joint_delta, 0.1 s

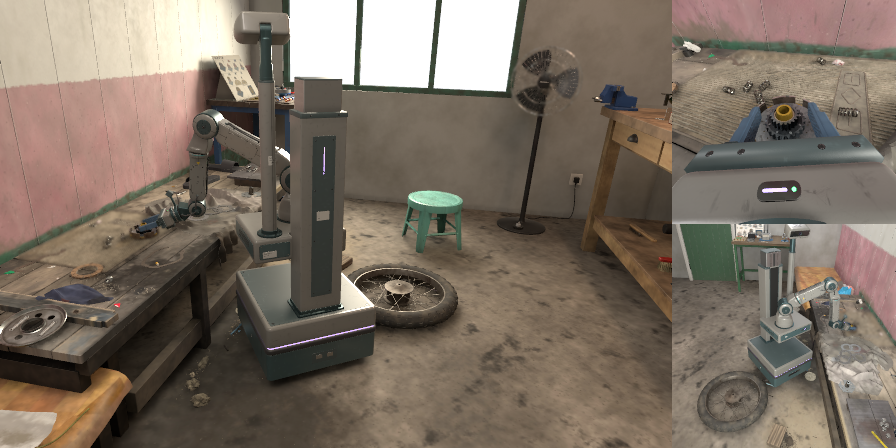R joints -60 56 -5 117 157 65 7, 347 551 46, 21 92 -32, 98 -22 1, 67. Torso joints 144. Base. Camera -1602 586 750, 85 -39 -35, -40 -91 3

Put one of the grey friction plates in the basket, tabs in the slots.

R500472496519492490508500 B500500500
